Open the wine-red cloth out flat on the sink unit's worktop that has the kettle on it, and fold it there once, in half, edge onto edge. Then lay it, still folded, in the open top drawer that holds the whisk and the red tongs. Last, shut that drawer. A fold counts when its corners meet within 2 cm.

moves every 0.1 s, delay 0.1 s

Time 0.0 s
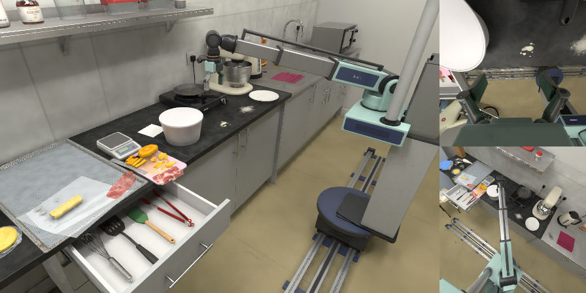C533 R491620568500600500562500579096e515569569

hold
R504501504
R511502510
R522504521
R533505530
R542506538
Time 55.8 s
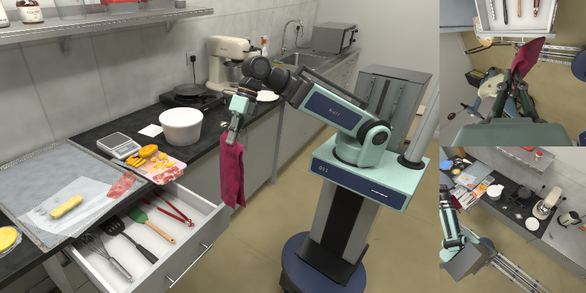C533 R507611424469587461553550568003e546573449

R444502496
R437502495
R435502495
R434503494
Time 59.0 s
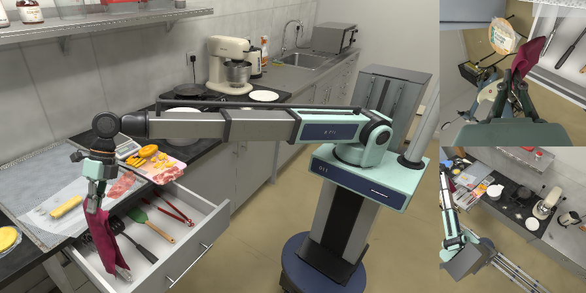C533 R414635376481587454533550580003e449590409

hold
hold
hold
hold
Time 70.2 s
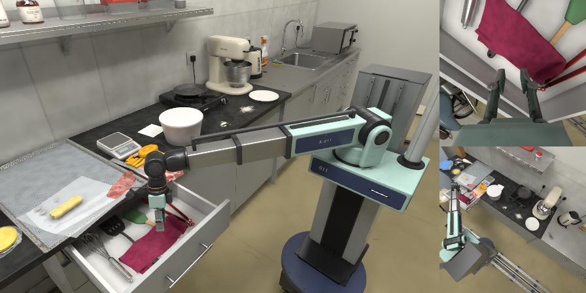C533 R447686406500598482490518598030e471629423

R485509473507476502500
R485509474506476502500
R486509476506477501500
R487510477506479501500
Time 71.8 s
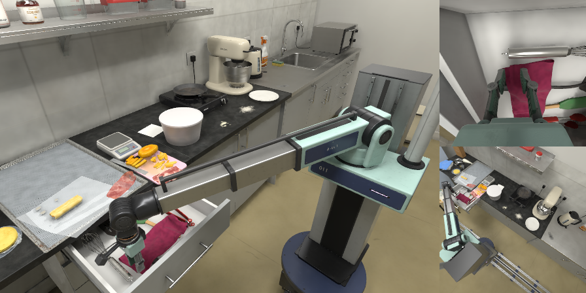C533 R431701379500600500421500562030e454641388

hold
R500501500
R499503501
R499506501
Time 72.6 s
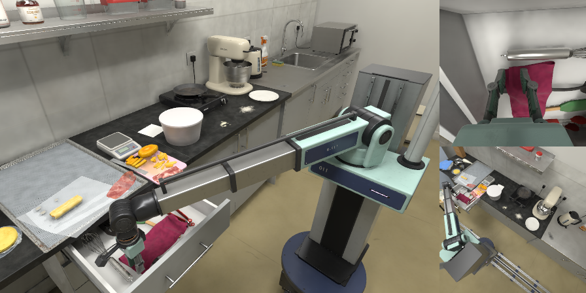C533 R431703379500600500421500562030e453643388

R499507501
R499506501
R500505500
R500504500
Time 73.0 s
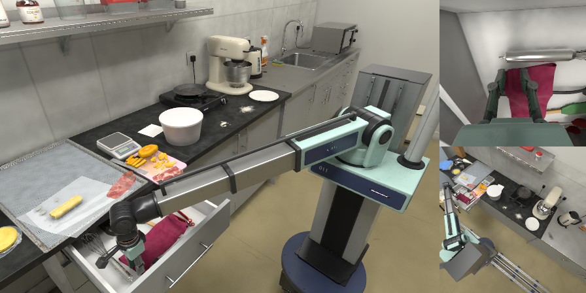C533 R430705379500600500421500562030e453645389

R500504500
R500504500
R500504500
R500504500
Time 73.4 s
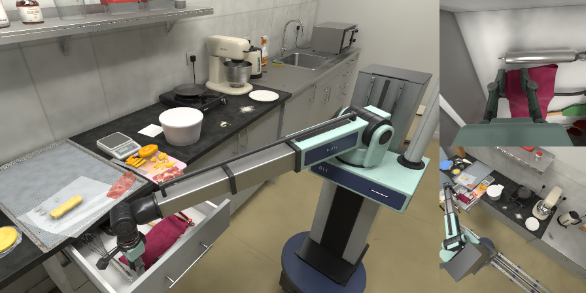C533 R430707379500600500421500562030e453646389

R500503500
R500503500
R500504500
R500504500
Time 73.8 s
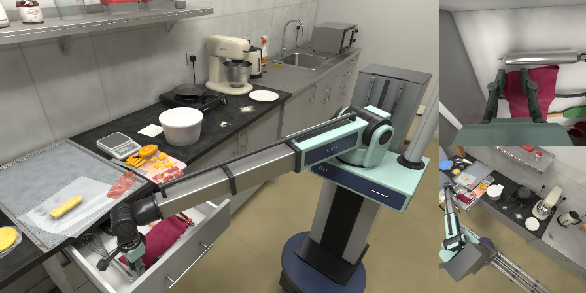C533 R430708379500600500421500562030e453647389

R500500500
hold
hold
hold
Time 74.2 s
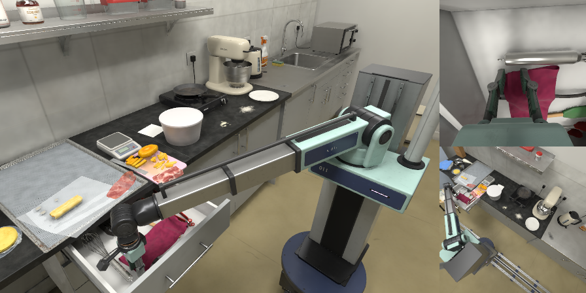C533 R430708379500600500421500562030e453647389

hold
hold
hold
hold
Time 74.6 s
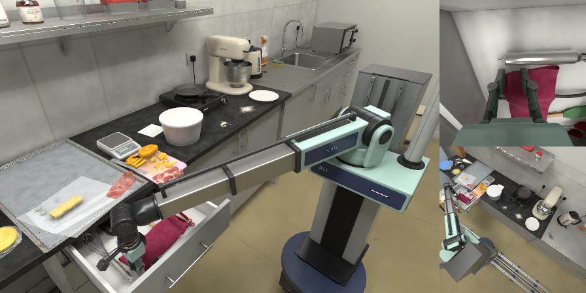C533 R430708379500600500421500562030e453647389

R500500500500500500490
hold
R499500499500500500490
R500500500500500500490
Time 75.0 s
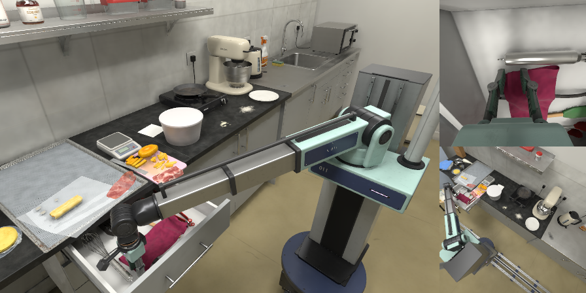C533 R430708379500600500421500562027e453647389

R500500500500500500490
R500500500500500500492
R500500500500500500495
hold
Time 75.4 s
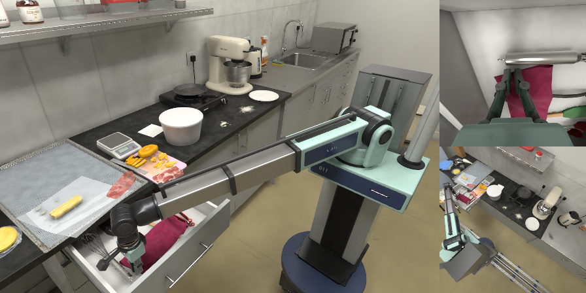C533 R430708379500600500421500562007e453647389

hold
hold
R503496500499500499500
R505493500498500498500
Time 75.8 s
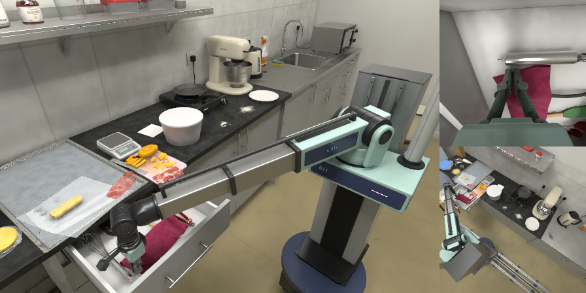C533 R430708379500600500421500562002e453647389

R508493499496500495500
R509496498494499492500
R509499498492499490500
R508500498492499490500
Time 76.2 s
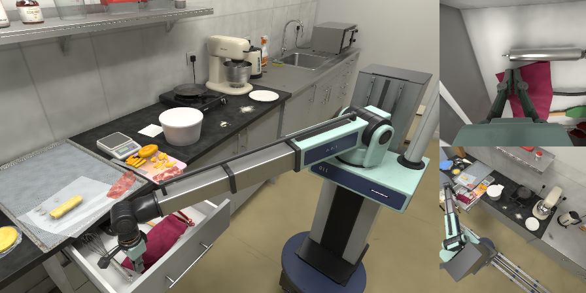C533 R433706379505600497422506562002e453646390

R506500499494500493500
hold
hold
hold
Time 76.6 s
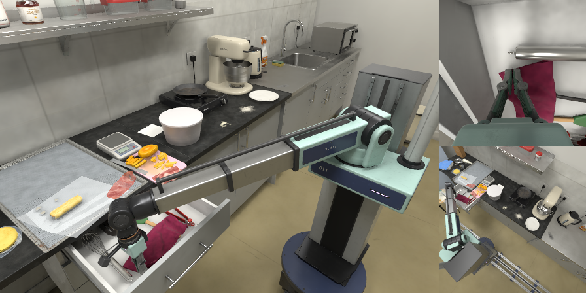C533 R435706378513599489422517560002e450646393

R500504500
R499507500
R496507502
R491504505
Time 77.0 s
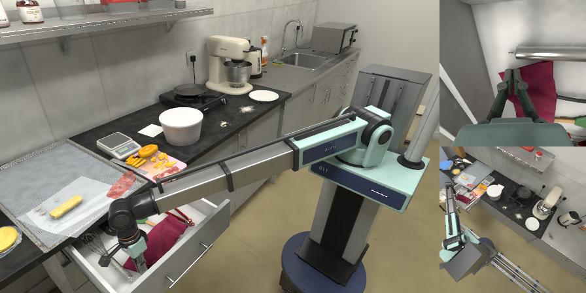C533 R435707378514598489422517560002e450647393

R487502507
R486501508
R487501507
R488500506
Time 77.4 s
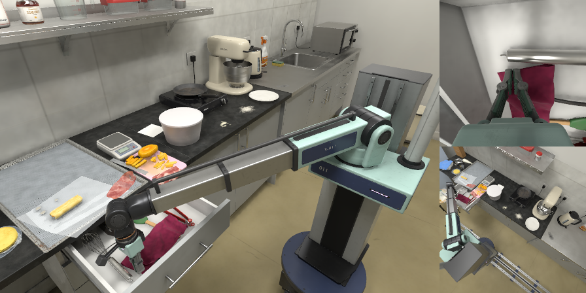C533 R431708380514598489422517560002e447648395

R491500504
hold
R498501501
hold
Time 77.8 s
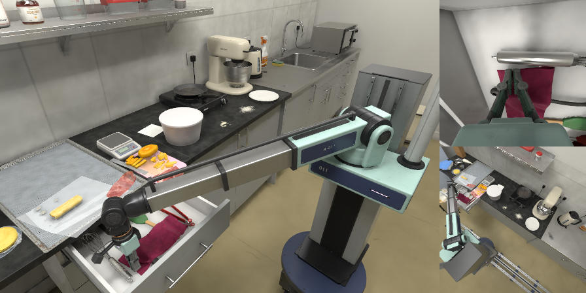C533 R428708382514598489422518560002e443648396

hold
hold
R500496500
R501491499
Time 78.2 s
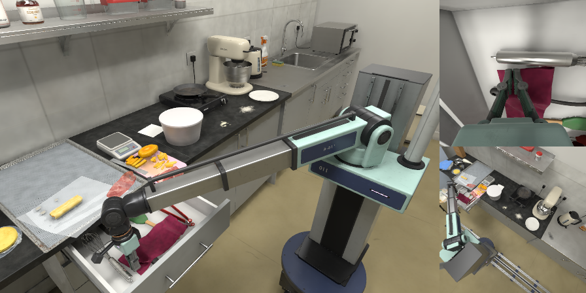C533 R428708382514598489422517560002e443648396

R503487498
R505487496
R507493495
R508500494
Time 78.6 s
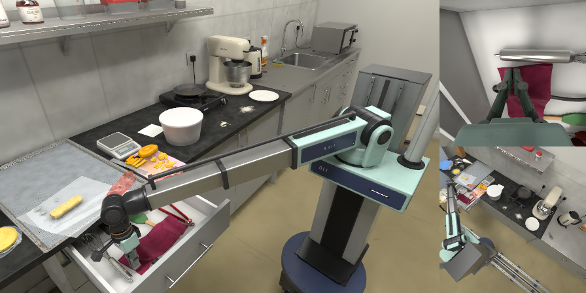C533 R429704381513598489422517560002e444645396

R507507495
R504509497
R502508499
hold
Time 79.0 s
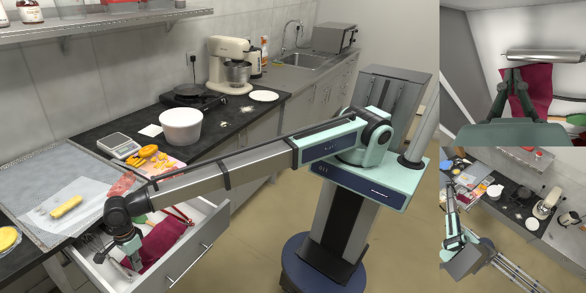C533 R431705380514598489422517560002e446646395

R500502500
R500501500
hold
hold
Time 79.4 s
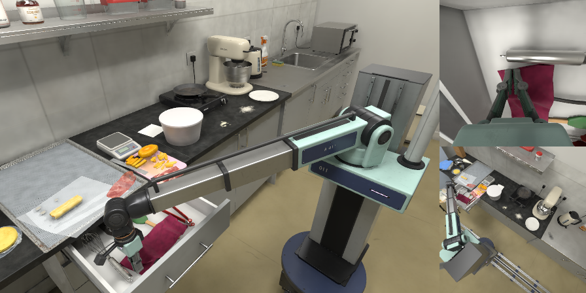C533 R431707380514598489422517560002e446647395

hold
R502499499500500500513
R503498498500500500525
R504498496
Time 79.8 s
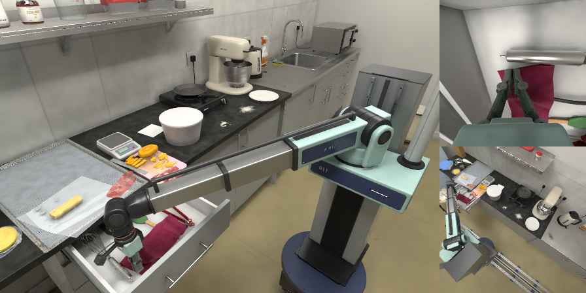C533 R431707380514598489422517560002e447647394

R504498496
R504499497
R503499498
hold
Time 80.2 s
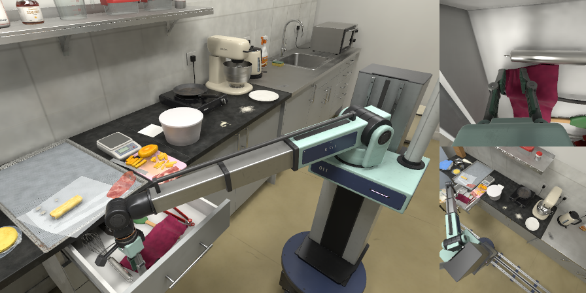C533 R433706378514598489422517560028e448646393

hold
hold
R500495500502500503500
R499492500505500506491
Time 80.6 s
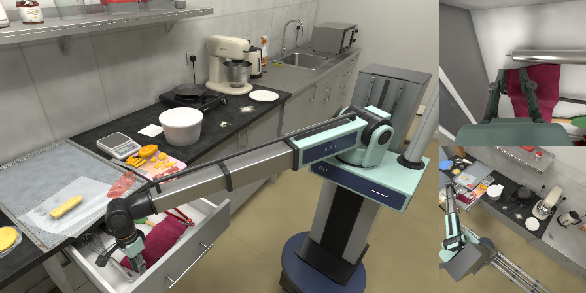C533 R433706378514598489422517560028e448646393

R496491503507500508500
R493493506507500509485
R490499508506500508500
R490503508505500507500
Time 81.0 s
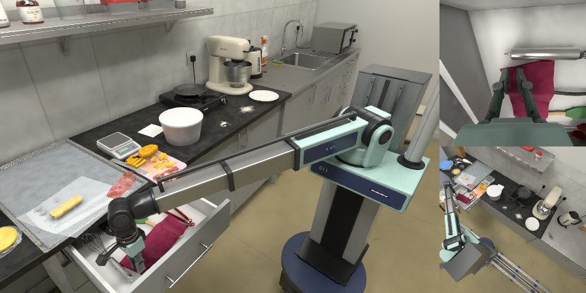C533 R432703379506600495421508561011e451643391

R495507504
R500508500
R505507496
R506507495
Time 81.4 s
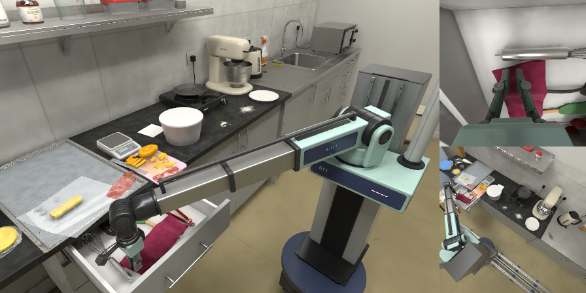C533 R430705381500600499421500561011e453645390

R505508496
R504508497
R502506498
R501504499500500500504
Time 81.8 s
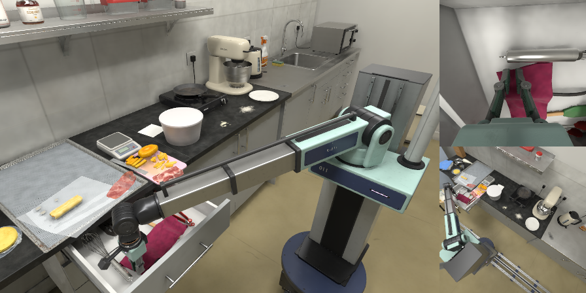C533 R431707379500600500421500561011e454647389

R501502499
R502502499500500500509
R503502498
R503502498500500500504
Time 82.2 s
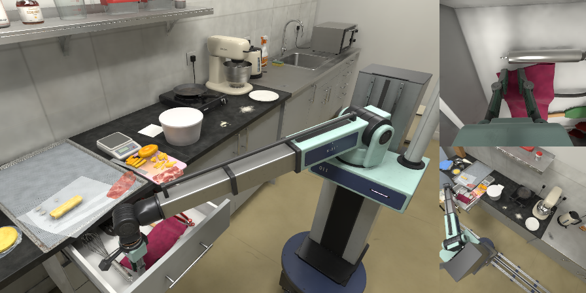C533 R432708379500600500421500561020e455647389

R503502498
R503502498
R502502498
R501501498
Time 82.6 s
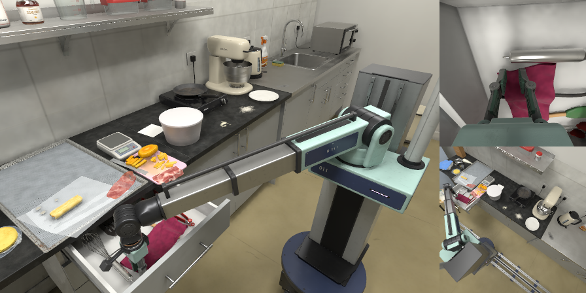C533 R433708379499600500421500561024e456647388

R500498498
R500494499
R501489500
R501485500
